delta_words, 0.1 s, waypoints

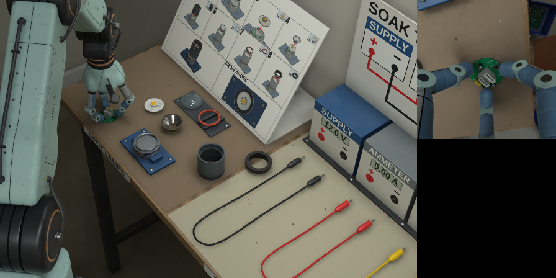R -230 1148 1152, 0 100 0, -99 0 14, 36, tips 0 -26 146, 22 13 147, -22 13 147. Base. Camera 1169, 0 73 68, 100 0 0

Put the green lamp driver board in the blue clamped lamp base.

R right 0 open 1t500500500i500500500m499500500 B500500500
